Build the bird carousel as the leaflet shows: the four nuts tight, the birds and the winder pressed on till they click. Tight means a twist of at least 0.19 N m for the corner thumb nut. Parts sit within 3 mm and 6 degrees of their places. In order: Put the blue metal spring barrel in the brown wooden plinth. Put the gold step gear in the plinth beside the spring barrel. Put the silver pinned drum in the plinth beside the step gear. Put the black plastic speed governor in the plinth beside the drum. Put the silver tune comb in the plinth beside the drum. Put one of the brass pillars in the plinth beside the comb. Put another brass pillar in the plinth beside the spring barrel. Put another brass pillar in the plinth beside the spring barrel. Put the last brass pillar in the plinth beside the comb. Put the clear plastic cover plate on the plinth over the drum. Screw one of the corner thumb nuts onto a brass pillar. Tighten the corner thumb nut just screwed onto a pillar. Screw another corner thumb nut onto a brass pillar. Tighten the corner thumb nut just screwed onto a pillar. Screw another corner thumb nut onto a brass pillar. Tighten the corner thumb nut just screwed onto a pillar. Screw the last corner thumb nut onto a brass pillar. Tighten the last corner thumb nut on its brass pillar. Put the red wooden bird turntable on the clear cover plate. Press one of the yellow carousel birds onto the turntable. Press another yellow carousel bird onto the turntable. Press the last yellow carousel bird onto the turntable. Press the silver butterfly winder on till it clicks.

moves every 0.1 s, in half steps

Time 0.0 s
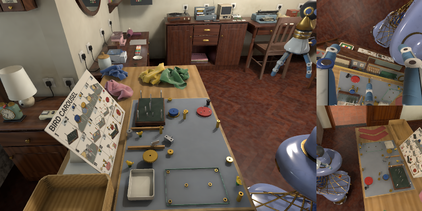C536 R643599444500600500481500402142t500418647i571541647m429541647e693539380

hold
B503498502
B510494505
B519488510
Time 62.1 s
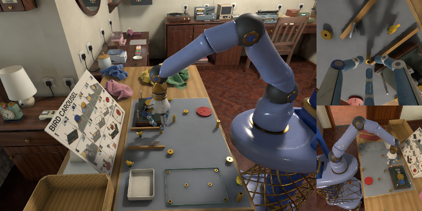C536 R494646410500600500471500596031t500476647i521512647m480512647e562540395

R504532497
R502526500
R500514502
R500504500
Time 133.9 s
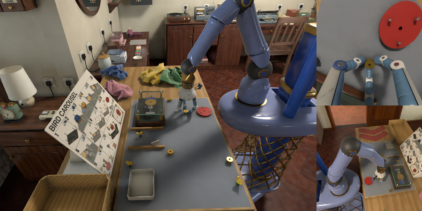C536 R529655447500600500510500401025t500481647i518510647m482511647e578528457

Rt500506500i494497500m505497500
Rt500502499i497498498m502499499
Rt500505497i492495495m507496496
Rt500509495i487492492m512493493
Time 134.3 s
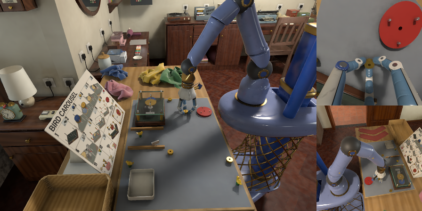C536 R529655447500600500510500401020t500483647i516509647m483510647e578528457

Rt500511494i485491492m515492492
Ri486492493
hold
Rm514492493
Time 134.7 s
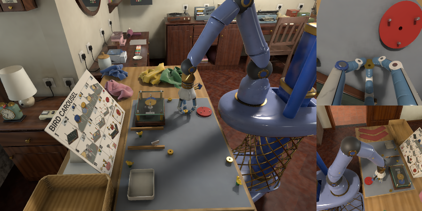C536 R529655447500600500510500401019t500484646i515509646m484509646e578528457

hold
hold
R500486500
R500474500
R502466500
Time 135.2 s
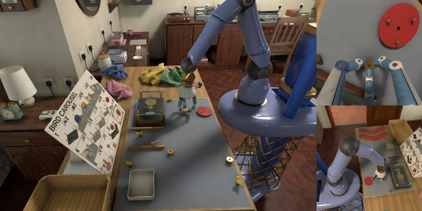C536 R529653447500600500510500401019t500484646i515509646m484509646e580527458

R500466500
R500478500
hold
hold
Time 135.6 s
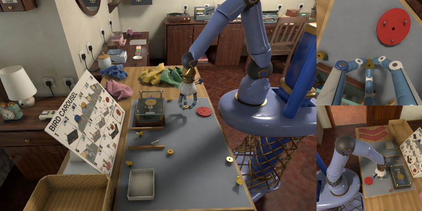C536 R529648447500600500510500401019t500484646i515509646m484509646e583525457

hold
R498482498500494500500
R493462495500486500500
R479442485500468500500
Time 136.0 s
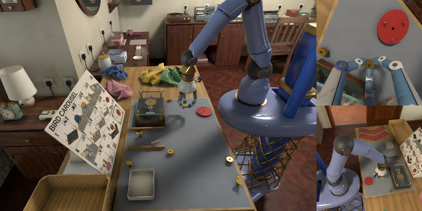C536 R528644446500600500515500401019t500484646i515509646m484509646e586524458

R459432472500448500500
R437438459500436500500
R419450452500432500500
R409468450500430500500
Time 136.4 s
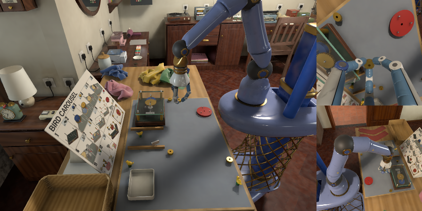C536 R516631438500600500556500417019t500484646i515509646m484509646e583526457

R409484448500430500500
R419498452498430500500
R437508463498436500500
R460518478498456502500
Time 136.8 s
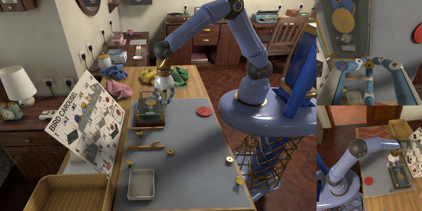C536 R499629429501600500590499456019t500484646i515509646m484509646e567534457

R482524489500480502500
R495516497500492502500
hold
R500500500
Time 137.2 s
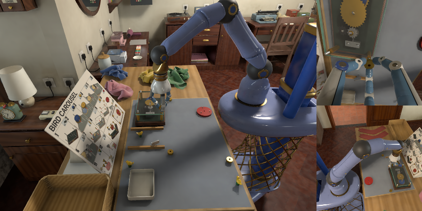C536 R496633427500600500594500465019t500484646i515509646m484509646e564537457

hold
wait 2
R500500502
R500502502
R500506502
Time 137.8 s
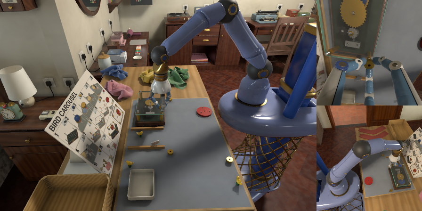C536 R496633427500600500594500465019t500484646i515509646m484509646e564537457

R500510500
R500512500
R500512500
hold
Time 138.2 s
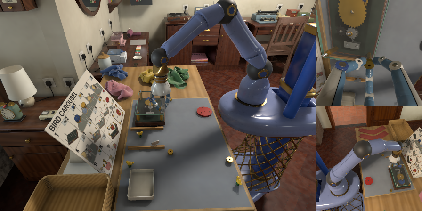C536 R496636427500600500594500465019t500484646i515509646m484509646e563538457

R500502500t500510496i487492493m514491492
hold
hold
R500502500
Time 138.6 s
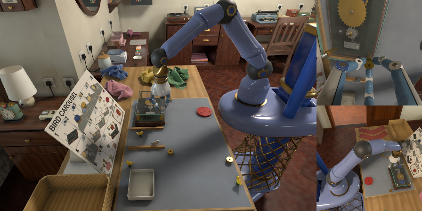C536 R496636427500600500594500465019t500483646i515509646m484509646e563538457

R500504500500508500500
R500502500500544500500
R502500502500584500500
R502500502500602500500
